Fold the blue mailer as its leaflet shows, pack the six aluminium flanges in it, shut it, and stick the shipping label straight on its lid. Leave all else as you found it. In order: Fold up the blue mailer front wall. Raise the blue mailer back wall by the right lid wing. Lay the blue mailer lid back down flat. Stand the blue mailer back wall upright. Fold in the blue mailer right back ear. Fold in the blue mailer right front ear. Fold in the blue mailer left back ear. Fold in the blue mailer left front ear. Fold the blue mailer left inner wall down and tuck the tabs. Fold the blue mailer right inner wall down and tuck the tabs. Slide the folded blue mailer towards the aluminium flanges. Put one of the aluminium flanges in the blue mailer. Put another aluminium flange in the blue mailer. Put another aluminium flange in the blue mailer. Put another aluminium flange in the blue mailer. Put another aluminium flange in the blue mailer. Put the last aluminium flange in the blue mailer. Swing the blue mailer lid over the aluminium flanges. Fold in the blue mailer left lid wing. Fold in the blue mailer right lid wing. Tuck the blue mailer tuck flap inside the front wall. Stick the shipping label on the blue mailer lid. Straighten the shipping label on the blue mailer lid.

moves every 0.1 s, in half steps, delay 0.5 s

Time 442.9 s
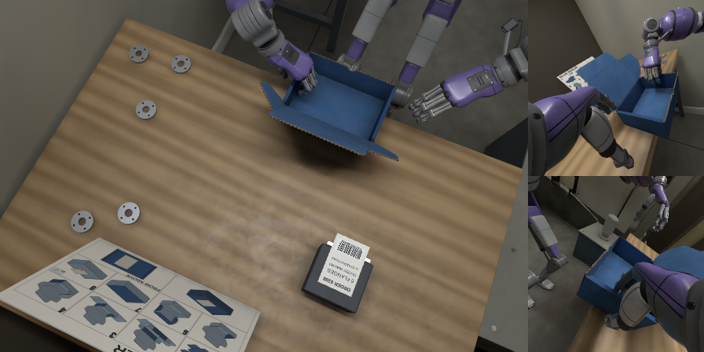C572 R523733389500600502590501457040t515520624i521575625m504574625r488575622e497705465 L600708359474597504589522540089t515505624i521401625m504401625r487401622e705680377

hold
hold
Rt500505500i500495500m500495500r500494500
hold
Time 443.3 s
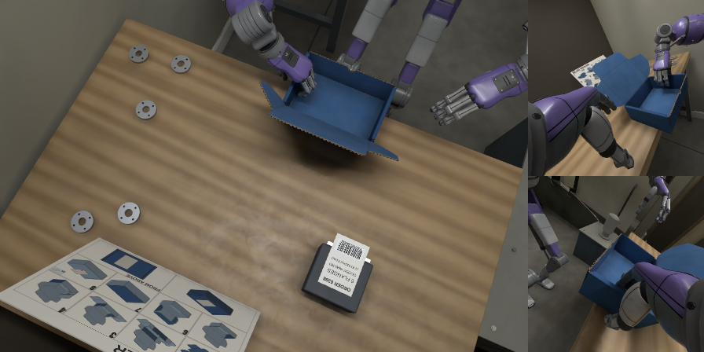C572 R523736389500600502591501458040t515520624i521575625m504574625r488575622e498706466 L608706357470595504585525547089t515505624i521401625m504401625r487401622e712648387

Ri500495500m500495500r500494500
Rt500503500i500495500m500495500r500494500
Rt500503500i500495500m500495500r500494500
Rt500503500i500495500m500495500r500494500
Rt500503500i500495500m500495500r500494499
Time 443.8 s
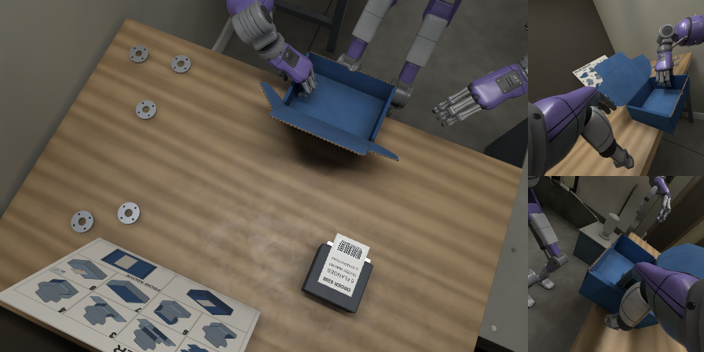C572 R523736389500600502591501458038t515520624i521574625m504574625r488574622e498706466 L608706357469595504584525548089t515505624i521401625m504401625r487401622e712646388

Rt500503500i500495500m500495500r500494499
Rt500504500i500495500m500495500r500499500
Rt500504500i500495500m500495500
Rt500504500i500495500m500495500
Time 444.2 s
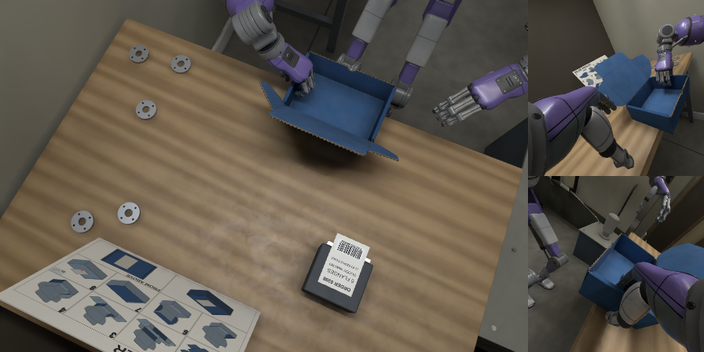C572 R523736389500600502591501458025t515526624i521566625m504566625r488564622e498706466 L608706357469595504584525548089t515505624i521401625m504401625r487401622e712646388

Rt500504500i500495500m500494500
Rt500504500i500494500m500494500
Rt499504500i500494499m500499499
Rt500504499i499497499m500498499r500499499
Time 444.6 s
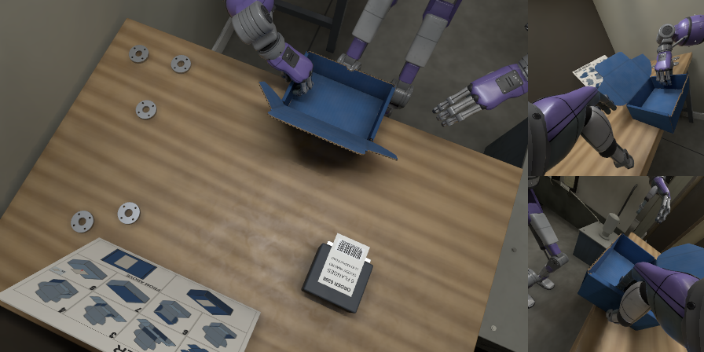C572 R523736389500600502591501458017t515529624i521561625m504560625r487560622e498706466 L608706357469595504584525548089t515505624i521401625m504401625r487401622e712646388

Rt501512496i499495497m500497498r500498499
Rt502519492i499491495m500494497r500497499
Rt502519493i499490496
Rt502519493i499488496m500493497
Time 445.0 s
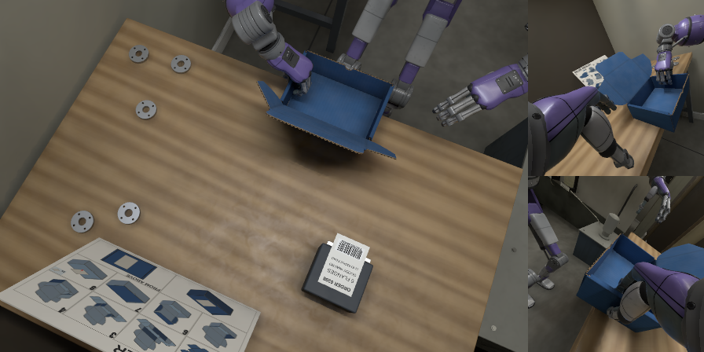C572 R523736389500600502591501458007t515533624i521555626m504555626r487561622e498706466 L608706357469595504584525548089t515505624i521401625m504401625r487401622e712646388

Rr500499500
hold
hold
B501500500
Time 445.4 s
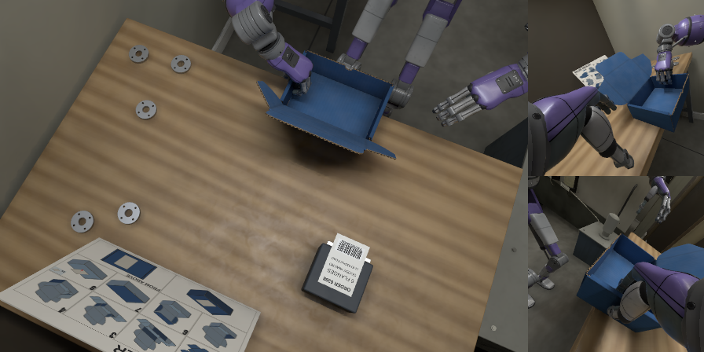C572 R523736389500600502591501458005t515535624i521555625m504555626r488559621e498706466 L608706357469595504584525548089t515505624i521401625m504401625r487401622e712646388

B507499497
B519497493
B533494487
B546492482
B554491479
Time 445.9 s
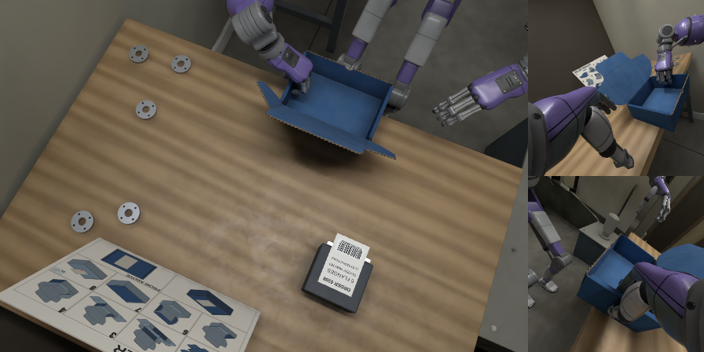C572 R523736389500600502591501458004t515535624i521554626m503554626r488557621e498706466 L608706357469595504584525548089t515505624i521401625m504401625r487401622e712646388

R498500500 B559489478
B561489477
B559489477
B554490479
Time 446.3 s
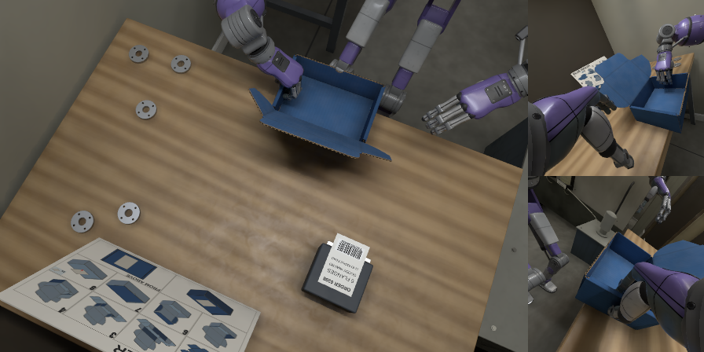C572 R515736384500600501589501455005t514535624i521553625m503555626r488557621e493706462 L599706350469595504585525546089t515505624i521401625m504401625r487401622e705646380

B546492482
B535494486
B522496491
B509499496
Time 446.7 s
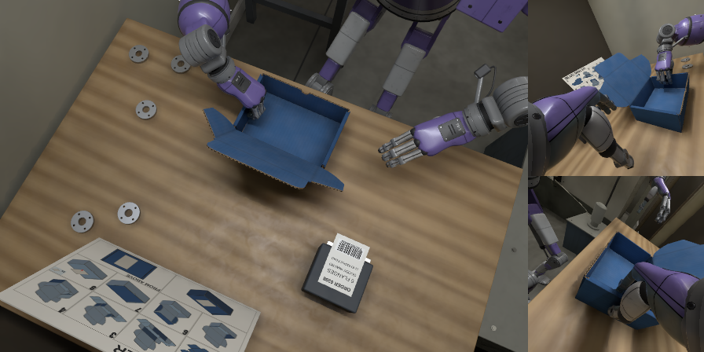C572 R492736371500600501586501449005t515535624i521553626m503555626r488557621e476706452 L574706331470595507588525540089t515505624i521401625m504401625r487401622e683646356

hold
hold
hold
hold
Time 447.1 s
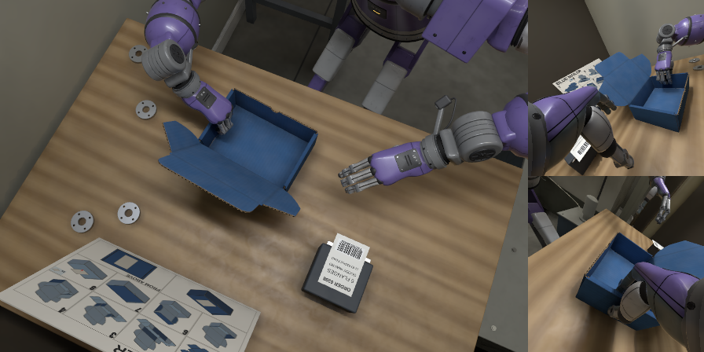C572 R475736363501600502583500445005t515535624i521554626m503555626r488557621e462706443 L555706319471595508590525535089t515505624i521401625m504401625r487401622e663646336

hold
hold
R500498500t502514495i499492496m501494497r500499500
R500496500t501505499i500497499m500498499
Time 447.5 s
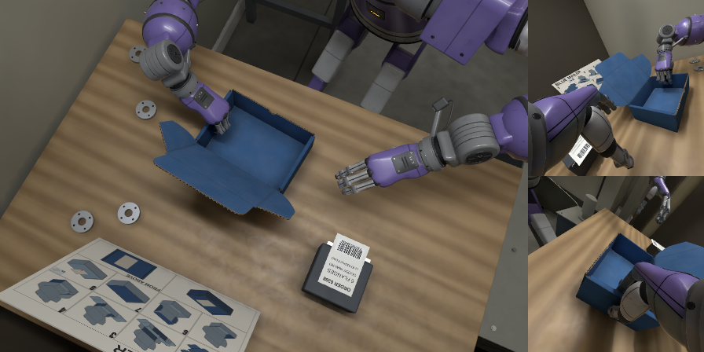C572 R475736363500600502583501445005t515535624i521554626m503555626r488557621e461706443 L554706319470595508590525535089t515505624i521401625m504401625r487401622e661646334

R500496500t500499500i500501500m500501500r500501500
R500496500t500499500i500501500m500501500r500502500
Rt500498500i500502500m500502500r500503500
Rt500498500i500502500m500502500r500504500
Rt500495500i500507500m500507500r500506500
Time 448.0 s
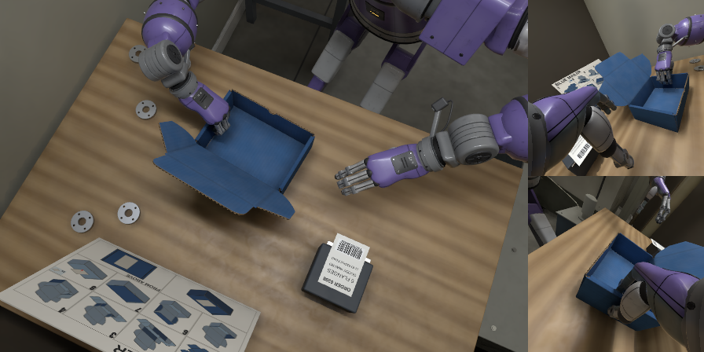C572 R475736363500600502583501445005t515534624i520554625m504555626r488557621e461706443 L554706318470595508590525535089t515505624i521401625m504401625r487401622e661646334

Rt500490500i500513500m500512499r500510500
Rt500486500i500516500m500515499r500514501
Rt501490500i500512500m500512500
Rt501496500r500506500
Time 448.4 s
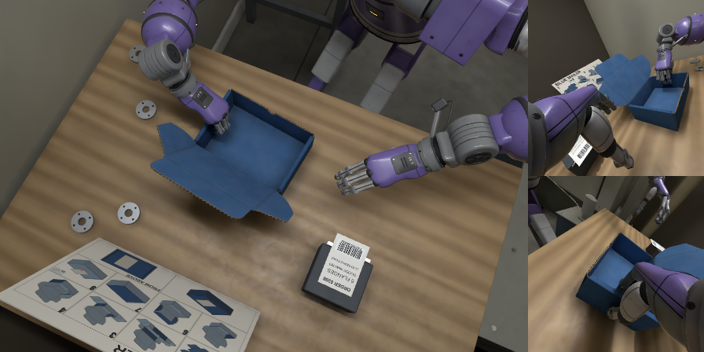C572 R475735363500600502583501445009t515532624i521556626m503557626r488559621e461706442 L554706318470595508590525535089t515505624i521401625m504401625r487401622e661646334

Rr500501500
Rt500502500i500499500m501499500r500499500
R500482502t500499500i500502500m501502500r500502500
R500458502t500501500i500501500m501500500r500500501
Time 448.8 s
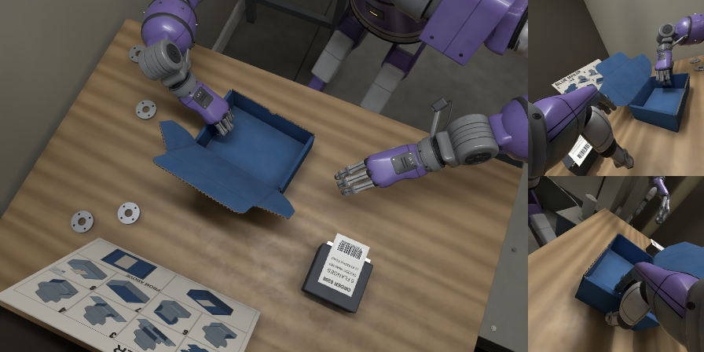C572 R475735363500600502583501445035t514521624i521570626m503570625r487572621e461706442 L554706318470595508590525535089t515505624i521401625m504401625r487401622e661646334

R498440502500502500500t500495500i500506500m500506500r500505500
R494434502500506500500t500499500i500501500m500501500r500501500
R488442504498514498500t500494500i500505500m500505500r500505499
R482462504498526498500t500499500i501500500m500499500r500500499
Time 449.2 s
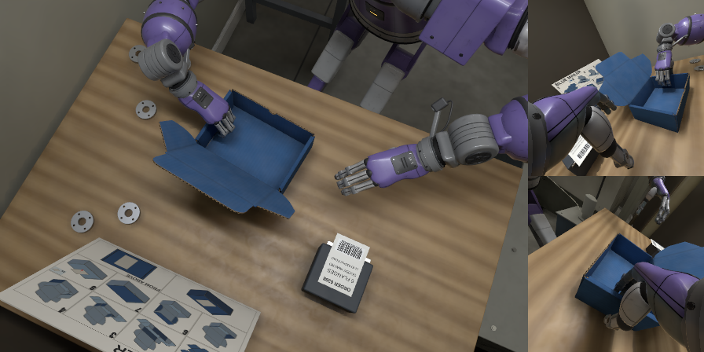C572 R475735363500600502583501445039t515519624i521573626m504574626r487575622e461706442 L554706318470595508590525535089t515505624i521401625m504401625r487401622e661646334

R476476506496532498500t500495500i500505500m500504500r500505500
R472484506496534498500t499500500i500500499m499500500r500500501
R466486508496536498500t500496500i500504500m500505500r500505500
R464486508496536498500t501500500i500499500m500500499r500499500
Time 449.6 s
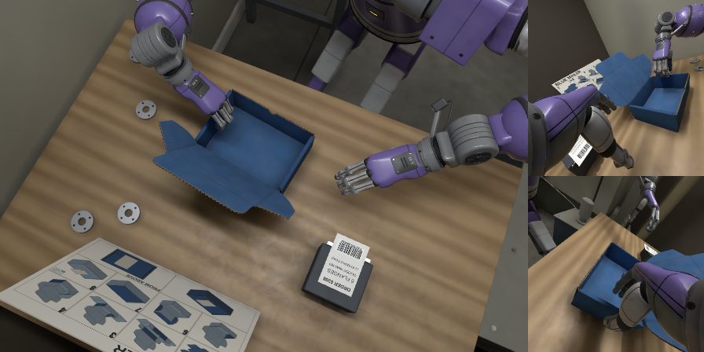C572 R473721363500600501580500440046t515517624i521577626m504578626r487578622e458701442 L554706318470595508590525535089t515505624i521401625m504401625r487401622e661646334

R462488508496534498500t500495500i500505500m500504499r500504500
R458490508496534498500t500499500i500501500m500500499r500499500
R454492510496534498500t500495500i500505500m500505500r500504500
R456496512496534498500t500499500i500501500m500501501r500501500
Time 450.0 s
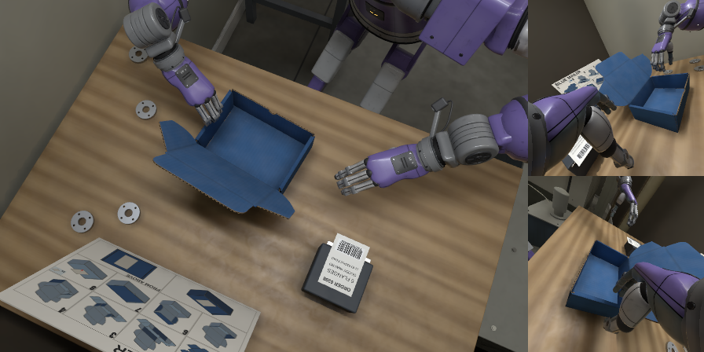C572 R469717364502600498566498425051t515514624i521580625m504580626r487581622e457699447 L554706318470595508590525535089t515505624i521401625m504401625r487401622e661646334

R460498512496536500500t500496500i500504500m500504501r500505500
R464500512496536500500t500499500i500501500m500501500r500501500
R464502512496534500500t500497500i500503500m500503500r500503500
R464502512496534500500t500499500i499500500m500501500r500501500
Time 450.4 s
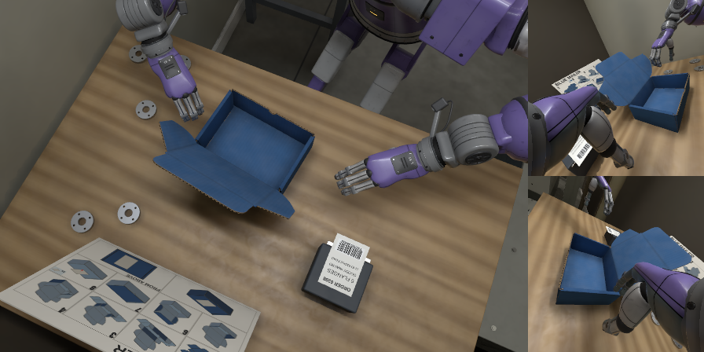C572 R460714366503600495544494410057t515511624i521583625m504583625r487583622e457697454 L554706318470595508590525535089t515505624i521401625m504401625r487401622e661646334

R462502512498536500500t500498500i500502500m500502500r500502500
R464506512498534500500t500499500i500501500r500501500
R462508514498534502500t500498500i500502500m500502500r500502500
R462508516498534502500t500499500i500501500m500501500r500501500
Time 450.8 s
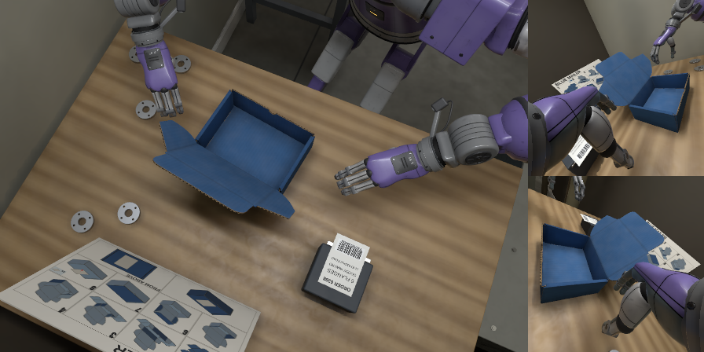C572 R450714369502600491516491402064t515508624i521586625m504586625r487586622e458695463 L554706318470595508590525535089t515505624i521401625m504401625r487401622e661646334

R462508516498536500500t500498500i500502500m500502500r500502500
R462510514496536500500t500499500i500501500m500501500r500501500
R464512512498532502500t500498500i500501500m500501500r500502500
R468512512498528502500t500499500r500501500
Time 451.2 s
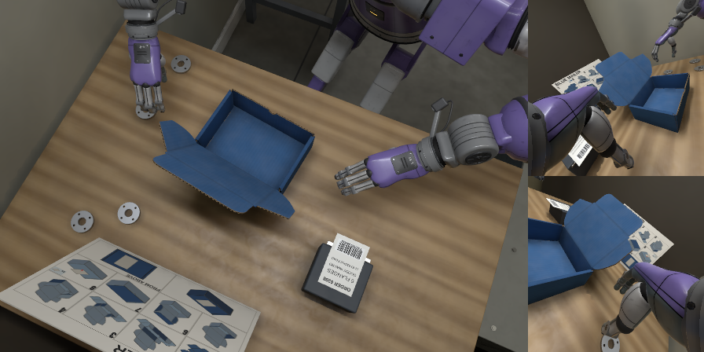C572 R443715371500599489494489401067t515506624i521588625m504588625r487588622e459693468 L554706318470595508590525535089t515505624i521401625m504401625r487401622e661646334

R474512512498522502500
R480510510498516500500
R488506506500510500500
hold
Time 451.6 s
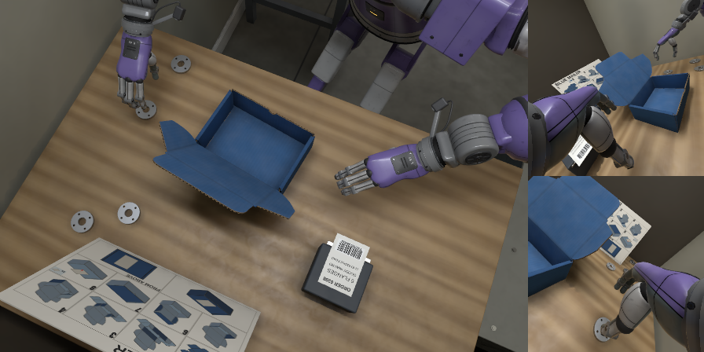C572 R435717374496599488468487406070t515505624i521589625m504589625r487590622e460692472 L554706318470595508590525535089t515505624i521401625m504401625r487401622e661646334

hold
hold
hold
Ri500501500
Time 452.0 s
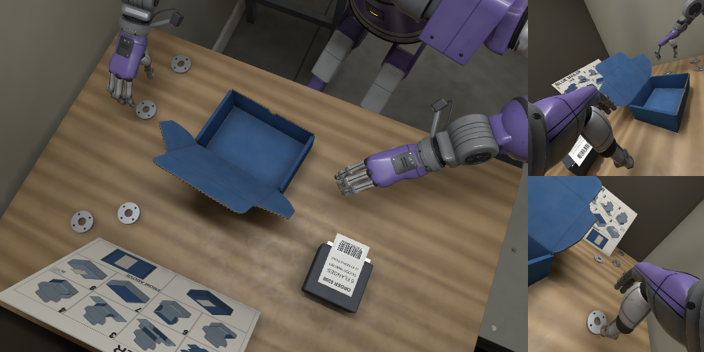C572 R430719376494599487455486412071t515504624i521590625m504590625r487591622e461692474 L554706318470595508590525535089t515505624i521401625m504401625r487401622e661646334

Rt500498500i501503500m500502500r500498500
Rt500493500i501508500m501506500r500482495
Rt500488499i502513499m502512500r501456477
Rt500487499i502512499m502514500r502455457
Rt500490499r505471456
Ri501503499r503491468
Rm500502500r500498486
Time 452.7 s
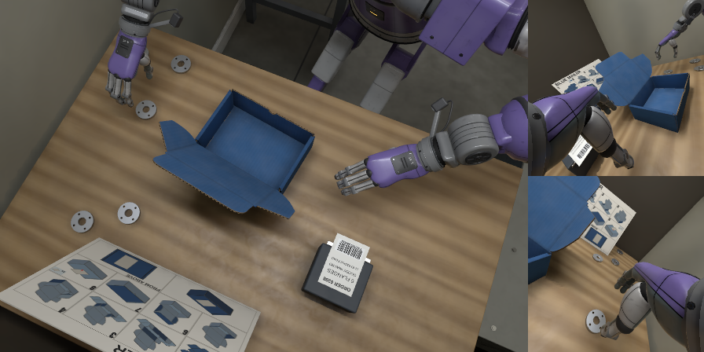C572 R430719376494599488454486412073t515503624i521592626m504591625r487589622e461692474 L554706318470595508590525535089t515505624i521401625m504401625r487401622e661646334

Rr500500493
hold
hold
hold
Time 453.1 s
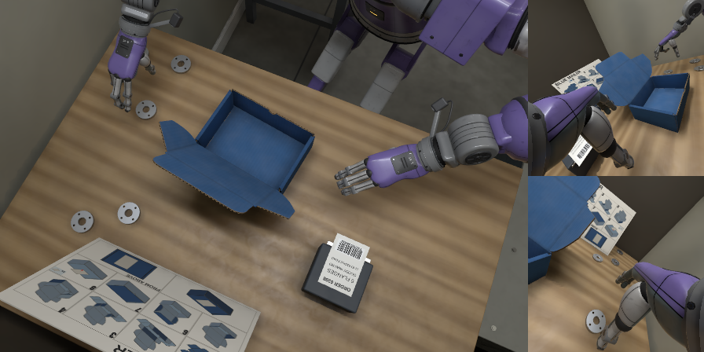C572 R430719376494599488454486412096t515489623i523605624m506605626r490541576e461692474 L554706318470595508590525535089t515505624i521401625m504401625r487401622e661646334

hold
hold
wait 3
R496508496502496498500t500503501i500502500m500497500
R494518492506492498500t500508502i501500500
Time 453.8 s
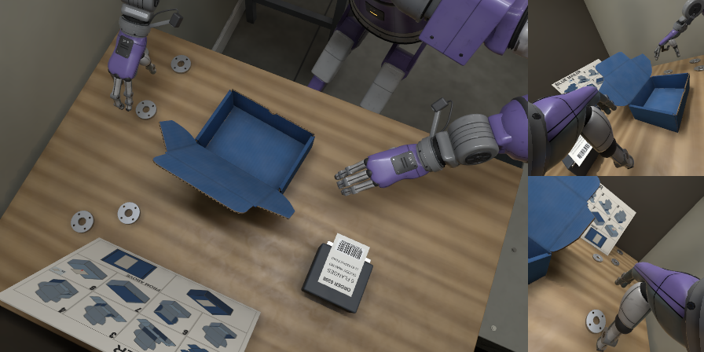C572 R430719376494599488454486412096t515488623i523602626m506606626r490540566e461692474 L554706318470595508590525535089t515505624i521401625m504401625r487401622e661646334

R490532488510486496500i500497500m500496500
R490546488512482494500t500508501i500493500m500494500
R494554492512480494500t500505500i500496500m500490500
R498554496510484496500t500504500i500496500m500490500
R500556498506490498500t500504500i500496500m500496500
R500552500t500504500m500496500
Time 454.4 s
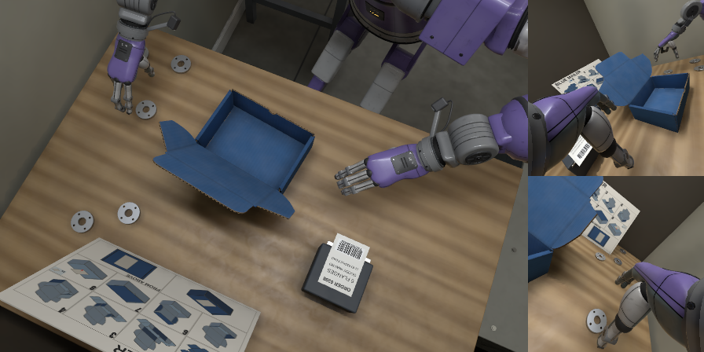C572 R429722375495599490457489410096t515492624i524602625m506604626r490540566e461693472 L554706318470595508590525535089t515505624i521401625m504401625r487401622e661646334

R498540500i500496500
R498530500t500503500i500499500
R500516498t500511500i500495500m500494499r500500498
Rt500501500i501500500m500499500r499500500
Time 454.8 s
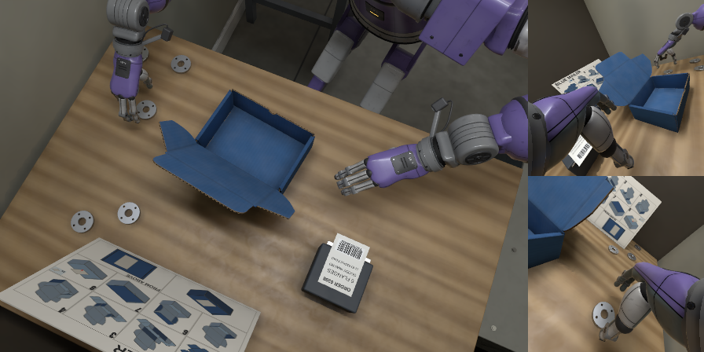C572 R428733374500600498469498405080t515499625i524596626m506593626r490540566e460697466 L554706318470595508590525535089t515505624i521401625m504401625r487401622e661646334

R500500500t500498500i500499500r500500501
Ri500501500r500500501
hold
hold
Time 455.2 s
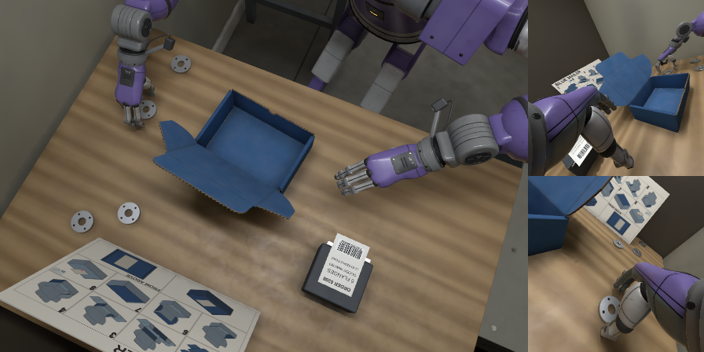C572 R427741374500600499470499405073t515503625i523592626m506591625r490540566e462701466 L554706318470595508590525535089t515505624i521401625m504401625r487401622e661646334

R500502500
R500506502
R500508500
R500508500
R500508498
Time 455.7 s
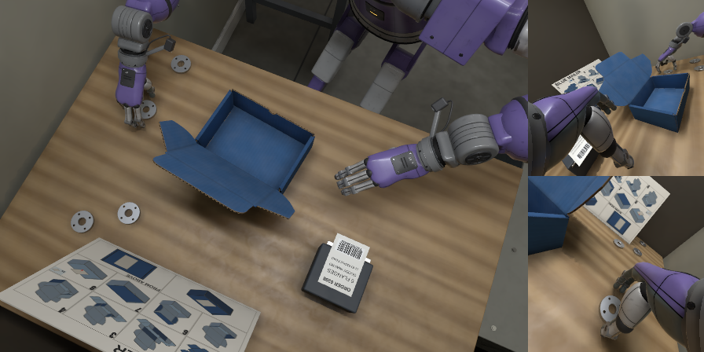C572 R428741374500600498470498405071t515504625i524590626m506590626r490540566e462701466 L554706318470595508590525535089t515505624i521401625m504401625r487401622e661646334

R500508500
R500508500
R500500500
hold
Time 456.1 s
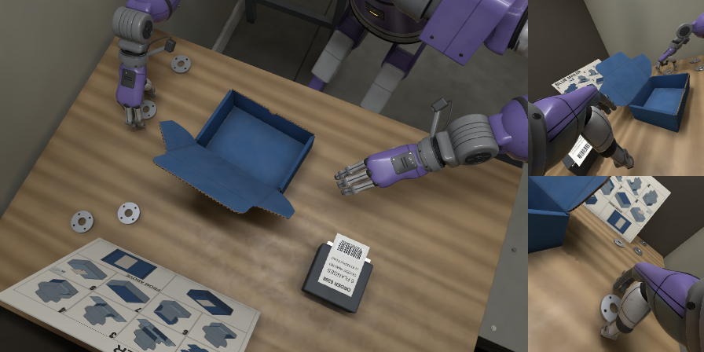C572 R427743374500600498470498405072t515503625i524590626m506590626r490540566e462701466 L554706318470595508590525535089t515505624i521401625m504401625r487401622e661646334

hold
hold
hold
hold
Rt500502500i500498500m500497500
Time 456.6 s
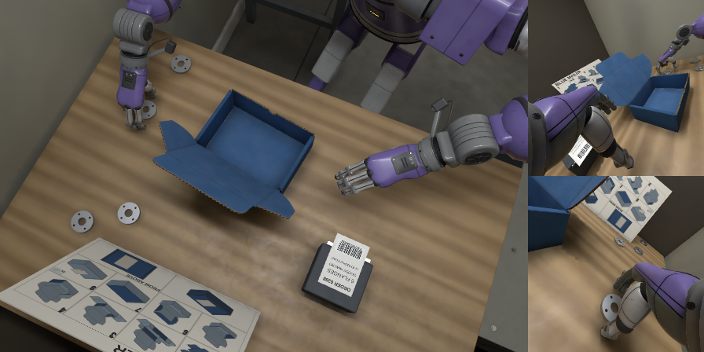C572 R428743374500600499470499405072t515503625i524590626m506590626r490540566e462702466 L554706318470595508590525535089t515505624i521401625m504401625r487401622e661646334

Rt500508500i500492500m500491500
Rt500511500i500489500m500488500
R502500500t500511500i500489500m500488500
Rt500510500i500495500m500495500
Rt500503500i500495500m500496500
Ri500498500m500497499
R498502500t501510499i500495499m500493498r500500497
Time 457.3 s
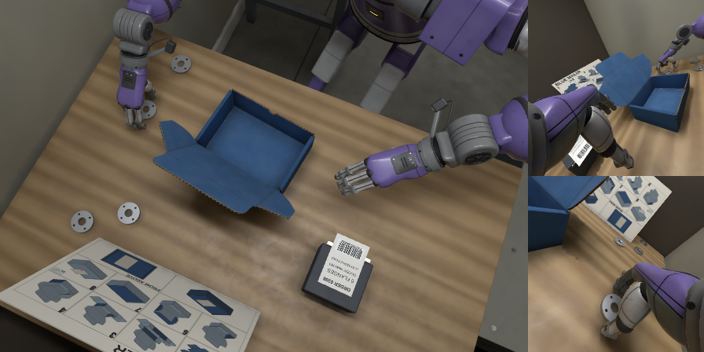C572 R427743374500600499470499405063t515506625i524585626m506584626r490540566e462702466 L554706318470595508590525535089t515505624i521401625m504401625r487401622e661646334

Rt501518497i499493498m500490497
R500504500t501519497i499493498m500490497r500500497
Rt500521496i499491499m500487497r500500497
R500502500
Rr500500497
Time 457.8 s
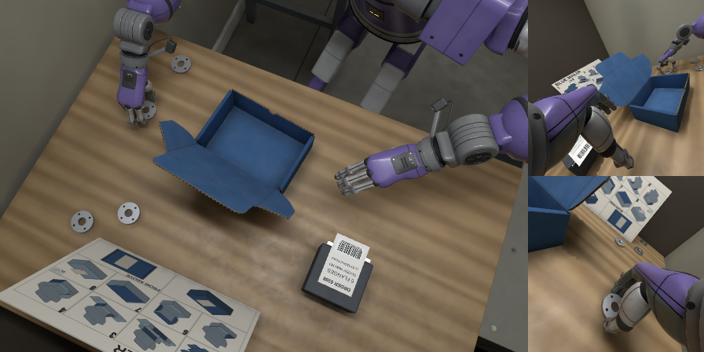C572 R428743374500600499470499405049t515513625i524576626m506577626r490540566e462702466 L554706318470595508590525535089t515505624i521401625m504401625r487401622e661646334

R500502500r500501497
hold
Rt501519497i499493499m500488497r500501497
Rr500501498
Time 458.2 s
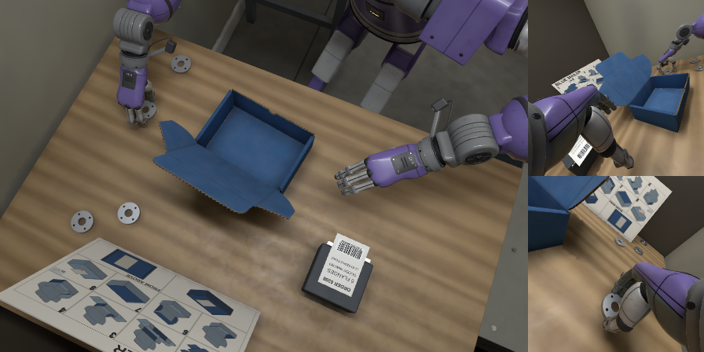C572 R428743374500600499470499405046t515514624i523574625m506576625r490540562e462702466 L554706318470595508590525535089t515505624i521401625m504401625r487401622e661646334

R500500500t500518497m500489497
R500494500t500517498r500501499
R500484500r500501499
R500472500i500494499
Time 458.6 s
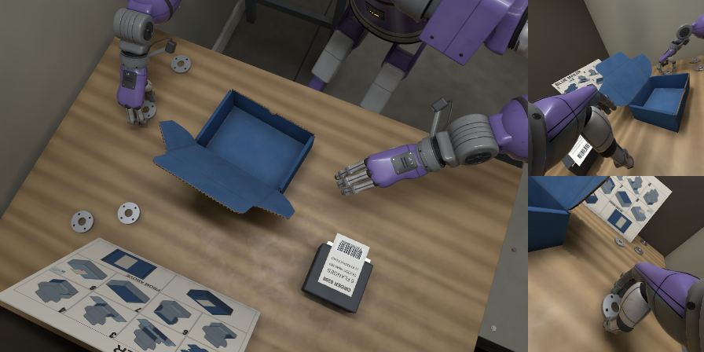C572 R428743374500600499470499405045t515514624i524574625m506576625r490541558e462702466 L554706318470595508590525535089t515505624i521401625m504401625r487401622e661646334

R500466500t501516498m500490498
R500468498i500495499
R500474498t501515498m500491498
R500480498t501514498
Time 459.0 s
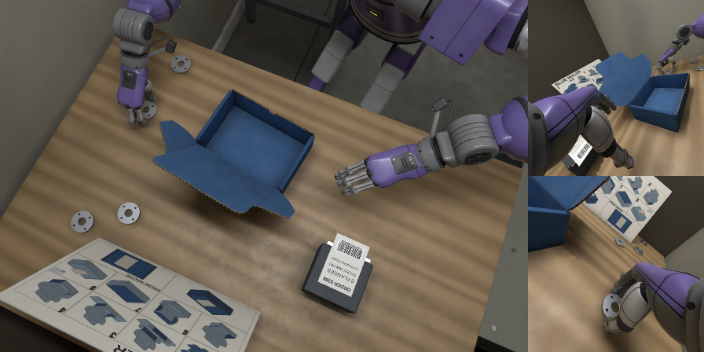C572 R428743374500600499470499405046t515514624i523574625m506576625r490542557e462701466 L554706318470595508590525535089t515505624i521401625m504401625r487401622e661646334

R500486500i499496499
R500492500
hold
Rt501515498i499495499
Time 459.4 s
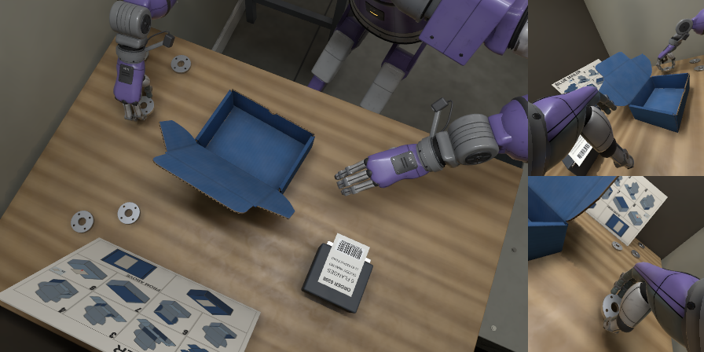C572 R428736374500600498470498405046t515514625i524573625m506576626r490543556e461699466 L554706318470595508590525535089t515505624i521401625m504401625r487401622e661646334

Rt501516498m500490497
R502496500i499494499
R512480502
R526464502
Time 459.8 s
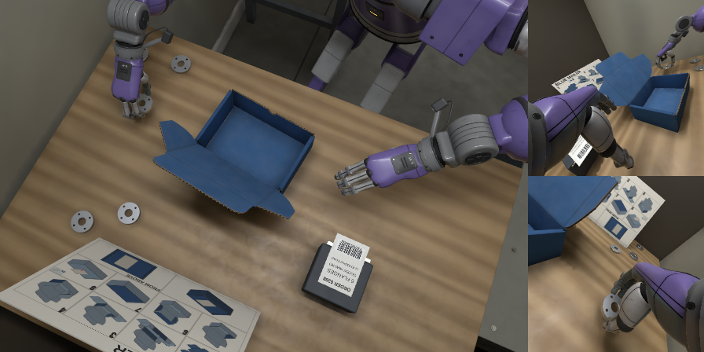C572 R428734374500600498470499405046t515514624i524574625m506576626r490543556e460698466 L554706318470595508590525535089t515505624i521401625m504401625r487401622e661646334

R546454500
R564448498
R576456497
R582466495
R588474495
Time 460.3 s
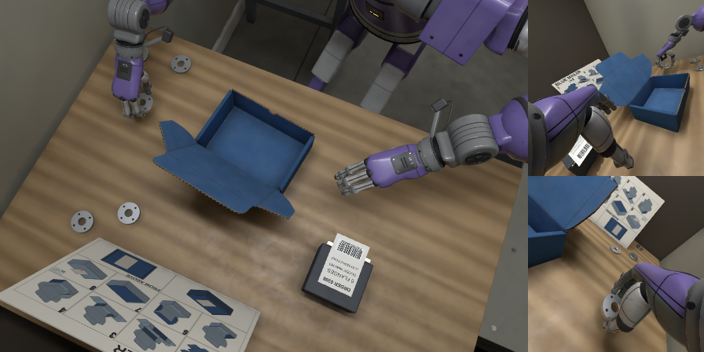C572 R429732374500600498470498405046t515514624i523574625m506576626r490543556e460698466 L554706318470595508590525535089t515505624i521401625m504401625r487401622e661646334

R592480493
R594486487
R592492481
R588496469
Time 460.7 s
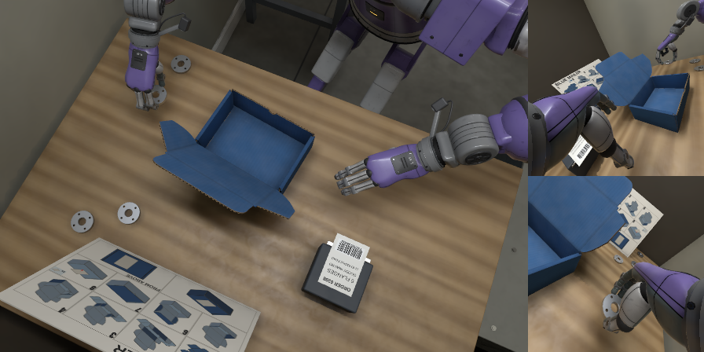C572 R441722373499600498470498405046t515514624i523573625m506576625r490543556e459695468 L554706318470595508590525535089t515505624i521401625m504401625r487401622e661646334

R588498459
R590500449
R590502441
R589506433
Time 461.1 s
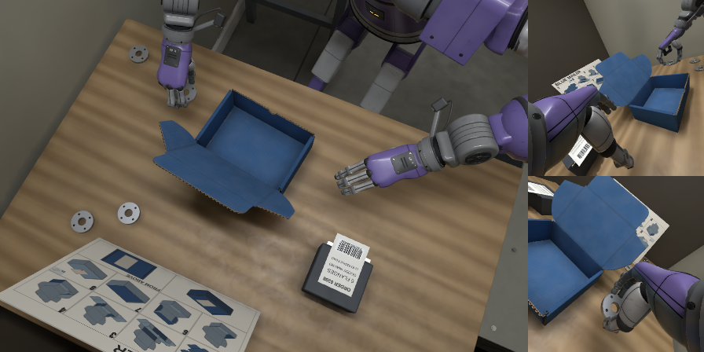C572 R461718372499600498469498405046t515514624i523573625m506575625r490543556e459697465 L554706318470595508590525535089t515505624i521401625m504401625r487401622e661646334

R583508431
R575510435
R566512441
R554512446
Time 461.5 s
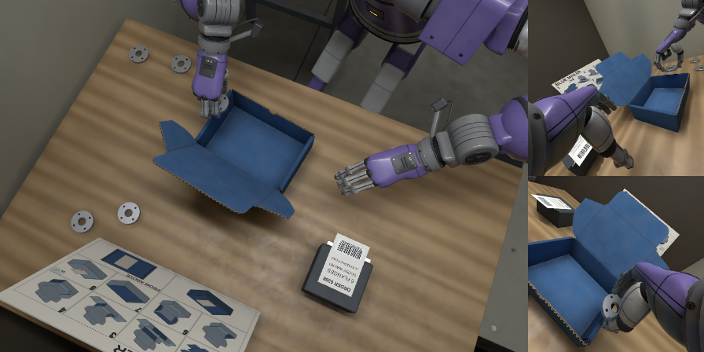C572 R480717363500600498469498405046t515514624i523573625m506575625r490543556e460705448 L554706318470595508590525535089t515505624i521401625m504401625r487401622e661646334

R542520456
R530550468
R518576480
R508578492e510526530
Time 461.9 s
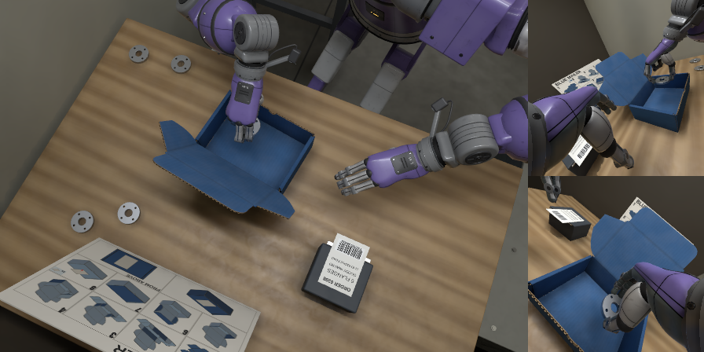C572 R497719349500600499469499405046t515514624i523573625m506575625r490543556e467711424 L554706318470595508590525535089t515505624i521401625m504401625r487401622e661646334

R502568500t500516498i500495500
R500552500
R498536498
R498518500
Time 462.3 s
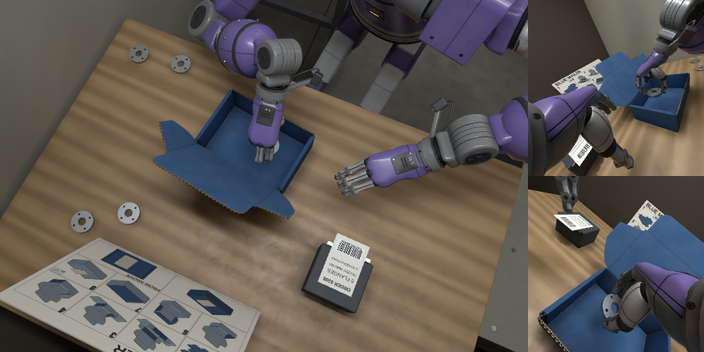C572 R507725340500600499470499405046t515514624i523573625m506575625r490543556e474715414 L554706318470595508590525535089t515505624i521401625m504401625r487401622e661646334

Rt500514498i499496499m500491498
Rt500513498
Ri500497499m500492498
hold
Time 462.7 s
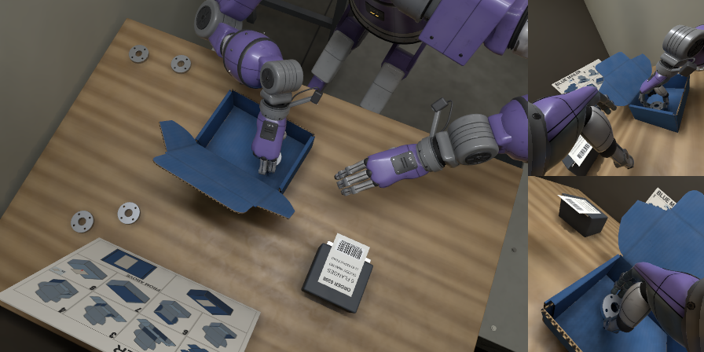C572 R508739338500600499470499405046t515514624i524573626m506575625r490543556e476719420 L554706318470595508590525535089t515505624i521401625m504401625r487401622e661646334

R500504500t500514498i500496499
R502508500
R502510500t500516498i499495499m499490497
R500508500t501516498
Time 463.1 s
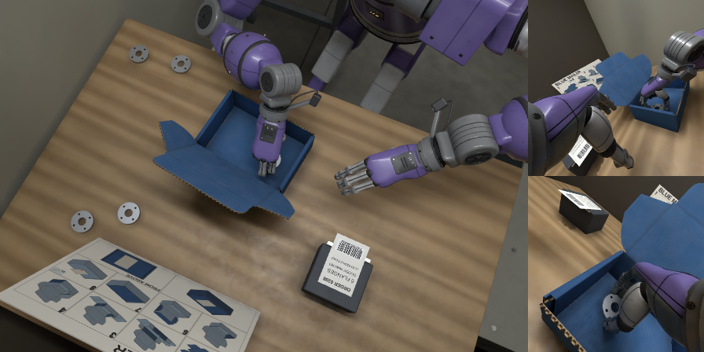C572 R508742338500600498470498405046t515514624i524573625m506576626r490543556e476720421 L554706318470595508590525535089t515505624i521401625m504401625r487401622e661646334

R500500500
hold
R500500500
hold
